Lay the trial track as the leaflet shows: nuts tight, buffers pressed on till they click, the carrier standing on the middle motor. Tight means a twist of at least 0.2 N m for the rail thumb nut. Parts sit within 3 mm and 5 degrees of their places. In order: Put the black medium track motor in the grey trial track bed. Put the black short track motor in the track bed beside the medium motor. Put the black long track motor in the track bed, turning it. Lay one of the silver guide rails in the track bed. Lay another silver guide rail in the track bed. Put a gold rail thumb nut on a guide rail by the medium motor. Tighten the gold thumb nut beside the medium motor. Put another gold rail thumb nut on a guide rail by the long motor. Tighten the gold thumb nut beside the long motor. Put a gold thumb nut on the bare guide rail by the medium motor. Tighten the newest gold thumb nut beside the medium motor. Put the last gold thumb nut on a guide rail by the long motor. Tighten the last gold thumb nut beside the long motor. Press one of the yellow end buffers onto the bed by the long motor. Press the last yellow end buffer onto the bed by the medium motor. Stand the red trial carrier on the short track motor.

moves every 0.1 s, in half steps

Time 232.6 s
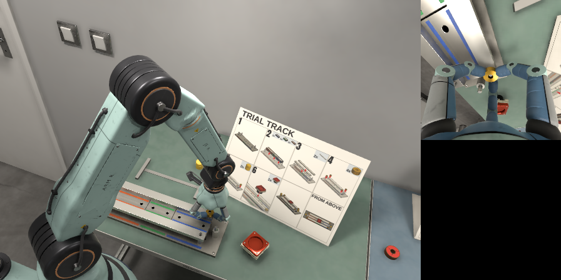C546 R513741402499600501596501527020t500482632i516508631m488513632e475604378

R499500498498574501500m505489494
R498500501500574500500i492499496m504487494
R498500501500574500500
R499500498500572500500t500507496i492498496m507494495
R500500500500478500500
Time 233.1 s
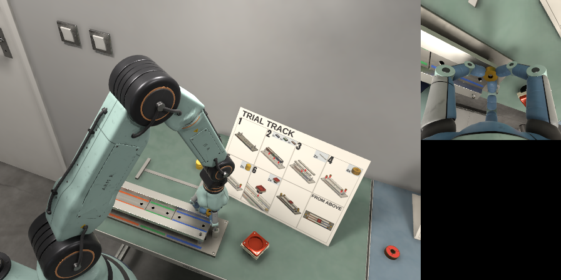C546 R512741402499600501595501469018t500481632i516509632m488510631e475604378

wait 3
Ri494495497m509497495
Rt500504498i496497498m506498497
Rt500501500i499499500m501500500
Rt500498500i501501500m498500500
Rt500496500i503502500m496501500
Ri503502500m497501500
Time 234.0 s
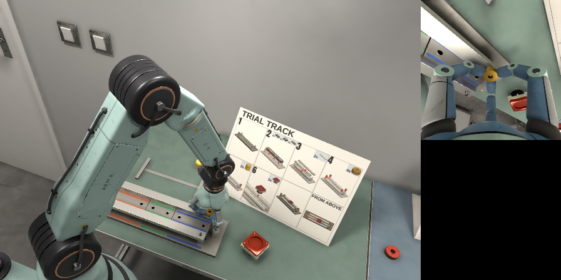C546 R513741402499600500599501489022t500479632i516512632m486509632e475604378

R500500500
Ri502500500m497502500
Rm497502500
Ri502499500
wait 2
R500500500500494500500
